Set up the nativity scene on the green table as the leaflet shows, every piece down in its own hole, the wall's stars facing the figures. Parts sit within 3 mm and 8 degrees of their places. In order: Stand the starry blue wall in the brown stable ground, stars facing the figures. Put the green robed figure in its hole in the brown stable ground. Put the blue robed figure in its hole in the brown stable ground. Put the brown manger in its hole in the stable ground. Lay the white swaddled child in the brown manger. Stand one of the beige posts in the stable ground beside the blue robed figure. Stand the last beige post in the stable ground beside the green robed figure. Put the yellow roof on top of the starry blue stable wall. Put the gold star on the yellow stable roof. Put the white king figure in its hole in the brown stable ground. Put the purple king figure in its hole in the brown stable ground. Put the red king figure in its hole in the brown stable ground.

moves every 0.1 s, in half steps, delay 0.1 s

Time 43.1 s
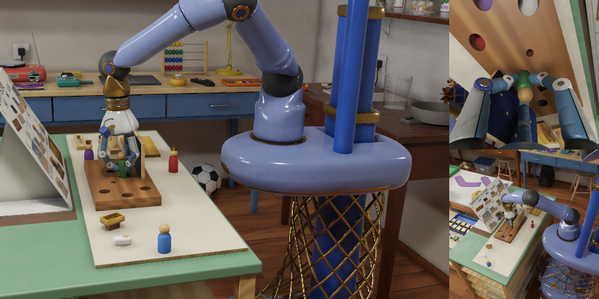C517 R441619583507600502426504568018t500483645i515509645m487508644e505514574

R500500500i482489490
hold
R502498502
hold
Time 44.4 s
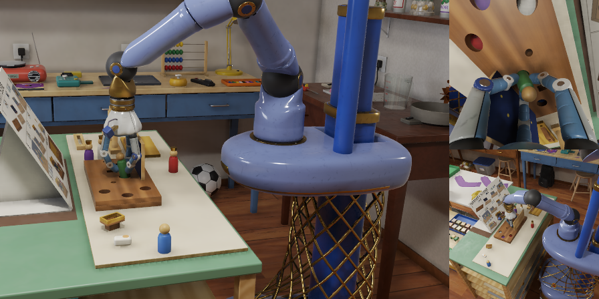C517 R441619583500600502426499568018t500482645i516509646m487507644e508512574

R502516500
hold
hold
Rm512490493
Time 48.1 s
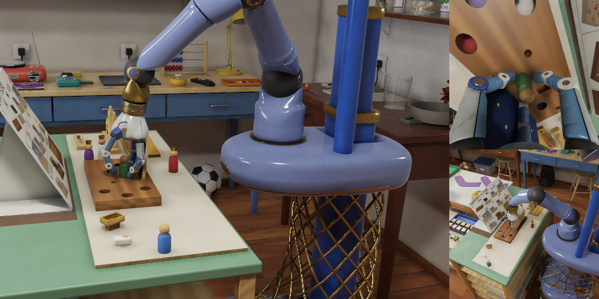C517 R441621584486599498427491568035t500473647i520513646m479511646e512507576

R494482495507500473500t500504499i501500501m501501500
R494476497505502474500t500506499i502500501m498502501
R496472498504502480500t500505499e480518494
R498466500503500488500
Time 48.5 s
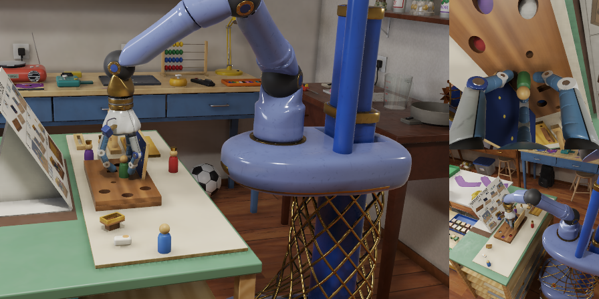C517 R441617583506600502427503568035t500473647i522513646m479512646e506513574

R500460500i501500500m498501500
R500456500
R500458500
R500466500
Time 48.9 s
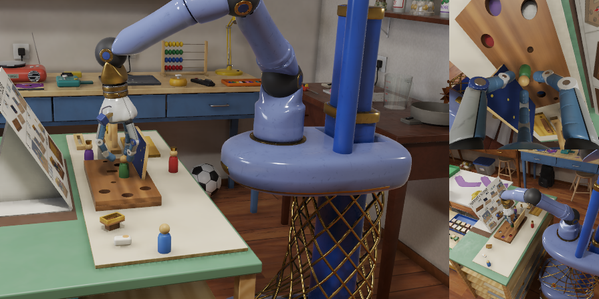C517 R441609583509600503427505568036t500474647i522513646m478513646e508511575

R500476502
R500486500
hold
hold
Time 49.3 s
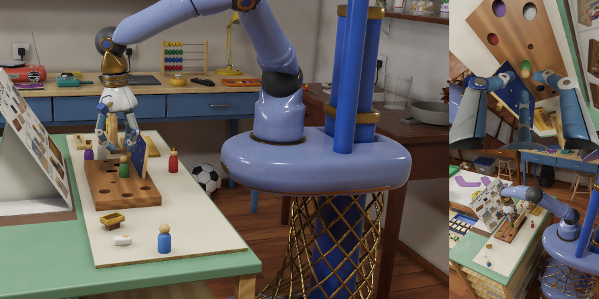C517 R441604583509600503427505568037t500474647i523513646m477513646e509509577

hold
hold
R502486502
R507472507
R520460522497500506500
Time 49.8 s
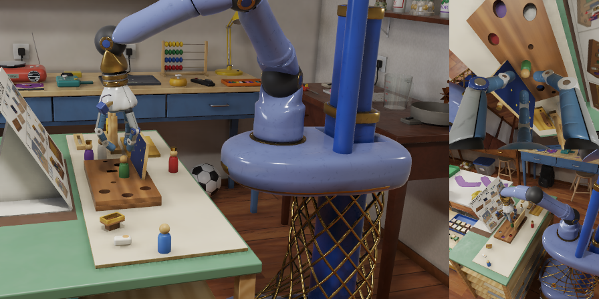C517 R441603583509600503427505568037t500474647i523513646m477513646e509508577

R534458538497500510500
R545470549497500510500e557450536
R546490547497500508500
R537518536499500506500
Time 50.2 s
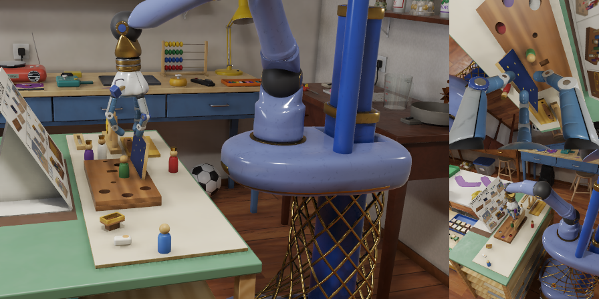C517 R447595589503600501426502568037t500474647i523513646m477513646e518499584

R526538525500500504500
R513542513
R505534507500500502500
R502518500
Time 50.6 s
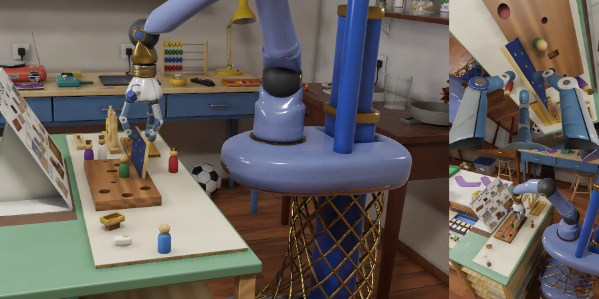C517 R453601595500600500426500568037t500474647i523513646m477513646e521496586

hold
R500500500
hold
Rt500503500i498498500m502499500
R496500500t500505500i496497500m504498500
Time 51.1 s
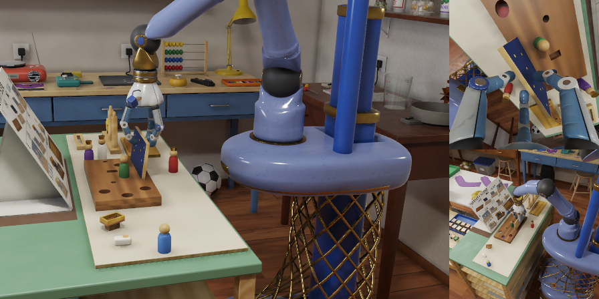C517 R453604595499600500426500568037t500474647i523513646m477513646e521497586

R494500499t500505500
R490502499t500505500i496498500m504498500
R490502499i496498500m504498500
R490502499t500501500i499500500m501500500
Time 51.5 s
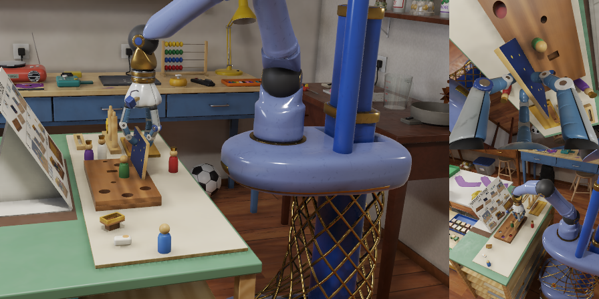C517 R451604595499600500426500568026t500480647i518510647m481511646e520497586

R490500497t500505498i495497498m505497498
R492500499t500501500i499499500m501499500
R494500499t500502499i497498499m502498499
Rt500504499i494497498m505497498
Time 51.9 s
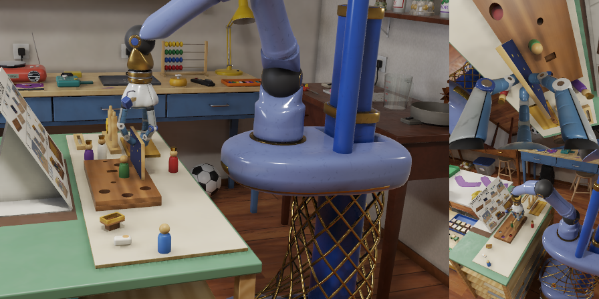C517 R450604594499600500426500568019t500483646i515509646m484509646e518498585

Rt500499501i500500501m500500501
Ri502501501
Rt500497501
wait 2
R500486502t500495500i505503500m495503500
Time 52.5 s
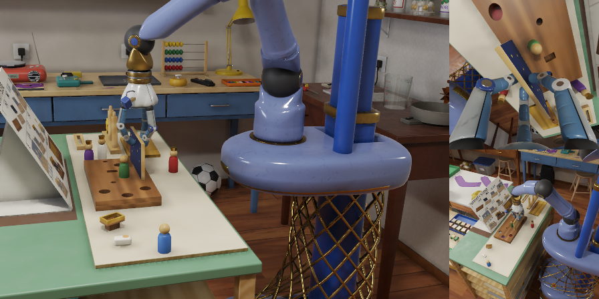C517 R449604594499600500426500568020t500482647i515509646m485509647e518498585

R500472500t500490500i509505500m491506500
R503462494
R504460484
R508466463500498498500e525498492
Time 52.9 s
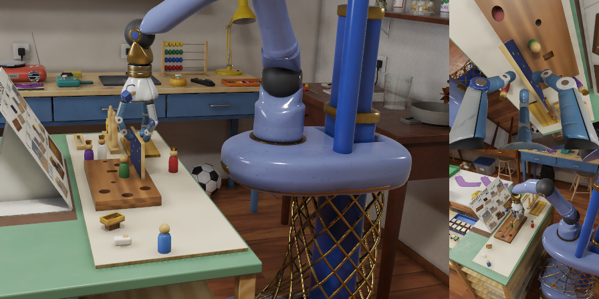C517 R449599594499600500426500568036t500474647i522513646m478513647e520497586

R514478439i501501500
R521490412
R524500396500498500500
R525506386
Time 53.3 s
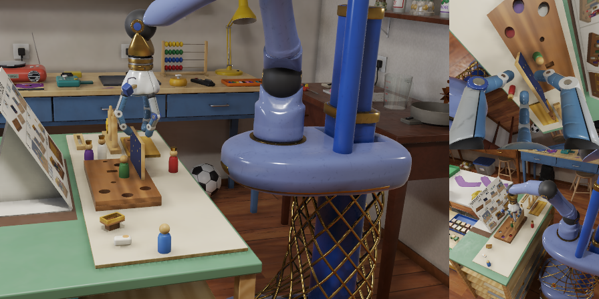C517 R452594582500600500426500567040t500472647i524514647m476514647e526497584

R526508384500496500500e524528456
R530510382e525532454
R532512383
R536514383498498500500
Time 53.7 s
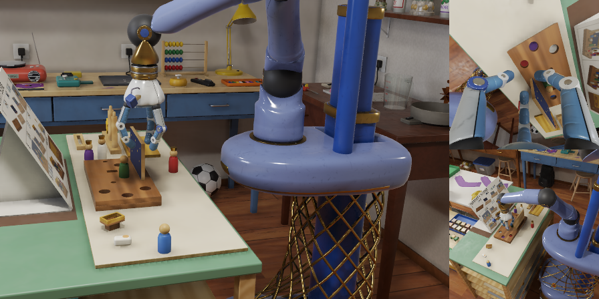C517 R457596558500600501424499565041t500472647i524514647m476514647e531503575

R534516383498496500500
R534516381
R532516383498496500500e508548457
R529518386e506552458
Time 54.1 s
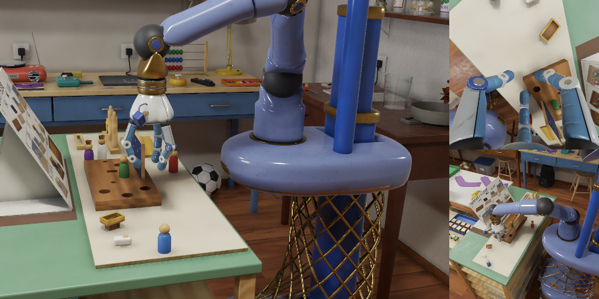C517 R464599533500600501423499564041t500472647i524514647m476514647e534510566

R529520386e498556460
R527522388498498500500
R524524396
R521526414496498502500
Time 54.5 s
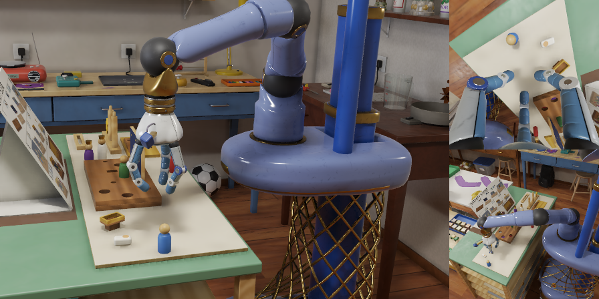C517 R471603510500600501422499563041t500472647i524514647m476514647e533523557

R516526437496498502500
R510524465
R501522488
R498514498
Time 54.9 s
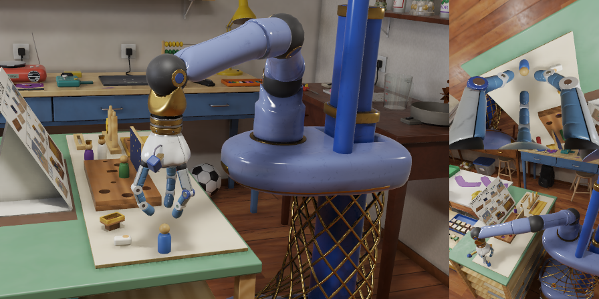C517 R474609495499600501421499562041t500472647i524514647m476514647e530532553

hold
R498500502
hold
hold
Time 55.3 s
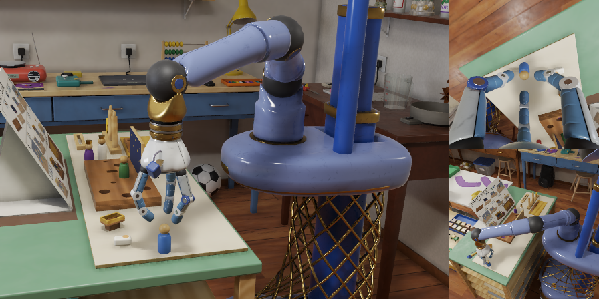C517 R474610495499600500421499562041t500472647i524514647m476514647e530532553

R500508502
R500518502500500498500
R500532502
R498540502
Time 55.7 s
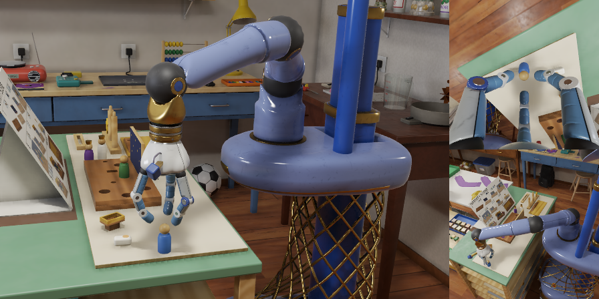C517 R474612496500600500421500562041t500472647i524514647m476514647e530533552

R500542502
R500542502e505522490
R500532500
R500522500
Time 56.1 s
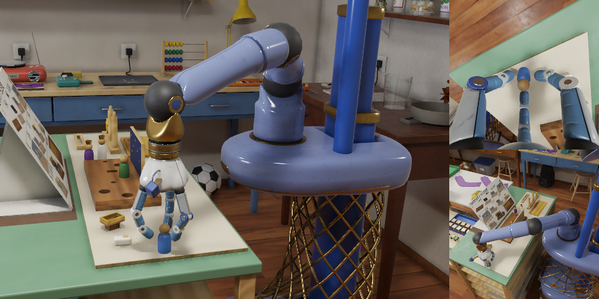C517 R474622496500600500421500562041t500472647i524514647m476514647e530538550

R498510500
R500504502
hold
hold
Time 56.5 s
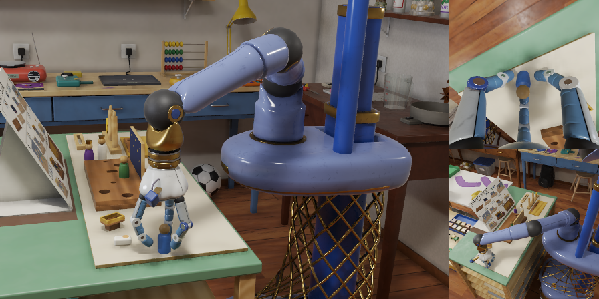C517 R474624496500600500421500562041t500472647i524514647m476514647e530538550

Rt500504500i498499500m502498500
Rt500509500i493496500m507495500
R500498498t500511500i490494500m510494500
Rt500504499i496497499m504498499
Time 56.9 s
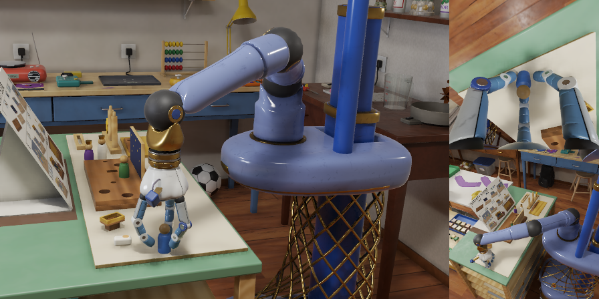C517 R474624496500600500421500562031t500478647i521512647m479512647e530538550

Rt500509496i489494495m511494495
Rt500514493i483490490m517490490
Rt500516492i481489489m520489489
Rt500515493
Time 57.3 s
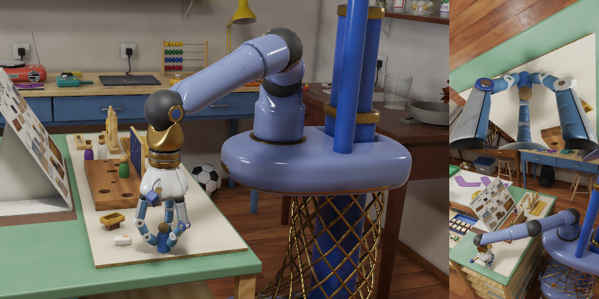C517 R474624496500600500421500562020t500483646i516509645m484509646e530538550

Ri482490490
hold
Rm518489489
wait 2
R497488506
R495478514
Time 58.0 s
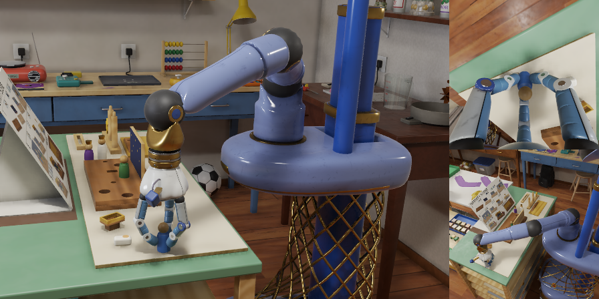C517 R474624496500600500421500562020t500483646i516509645m484509646e530538550

R489470529
R483466547
R473458570500502498500
R467456589
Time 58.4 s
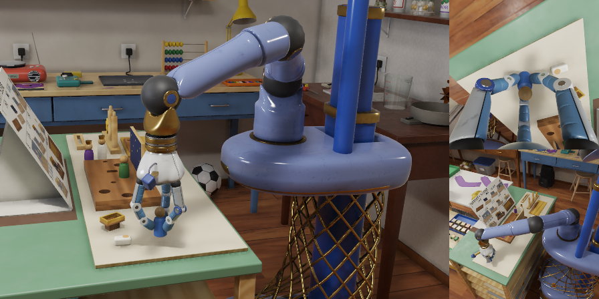C517 R471617503500600499421500562020t500483646i516509645m484509646e531532553

R462456603502502498500e499444532
R461458609502502498500e495448534
R457460610502502496500e486452535
R455462612502502496500
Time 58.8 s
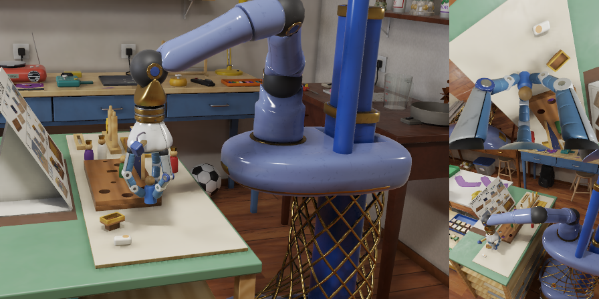C517 R464609524502600499422502563020t500483646i516509645m484509646e531520559

R453464612504504498500
R452464616
R454468618504502498500
R454470618502502496500e469474533
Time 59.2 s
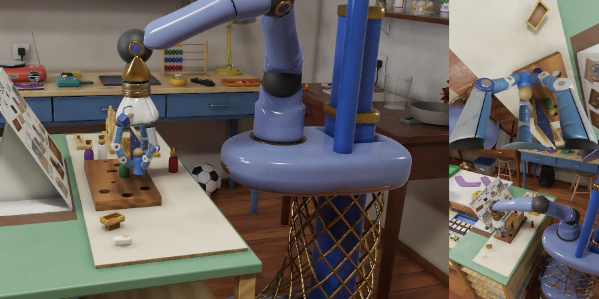C517 R454601548503600500423502564020t500483646i516509645m484509646e526510568

R455472614502502496500
R457472614
R457474614502504498500
R456478618502504498500
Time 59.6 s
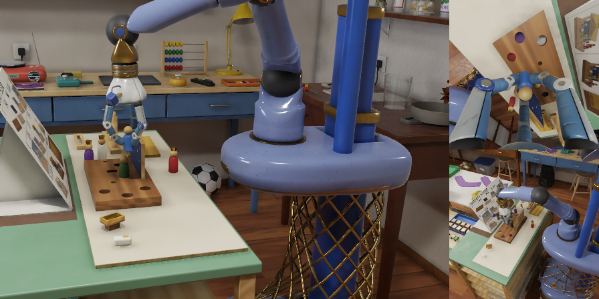C517 R446596572505600501424503565020t500483646i516509645m484509646e519505576

R459486610502502498500e459498526
R464492603504502498500
R469500585
R473508570502502498500
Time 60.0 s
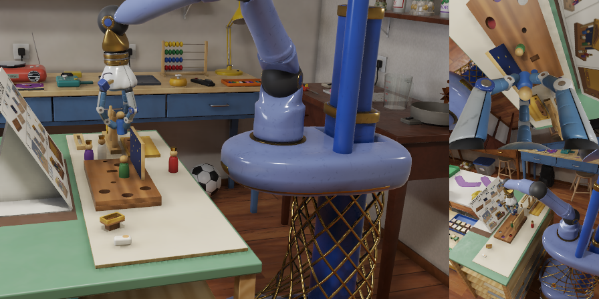C517 R438593594506600502426503567020t500483646i516509645m484509646e511503582

R479518552i481491490m518488489
R484528537
R492546521
R497562510
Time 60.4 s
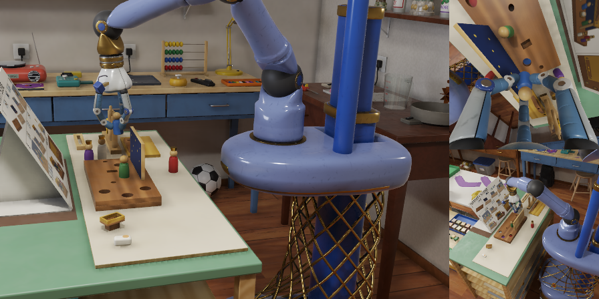C517 R434598605507600502426504568020t500483646i515510645m484509646e503505585

R500576502
R502578500e476532482
R502562500
R502540500
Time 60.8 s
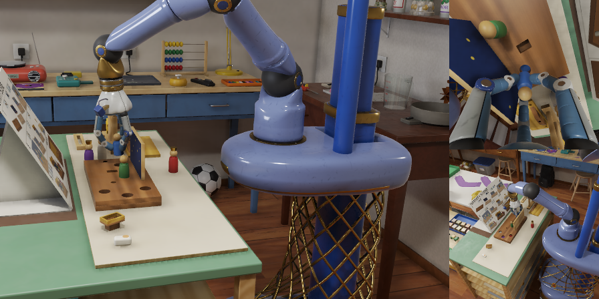C517 R434613605507600502426504568020t500483646i515510645m483509646e498511583

R500518500
R500504500
hold
Ri483490490m519490489
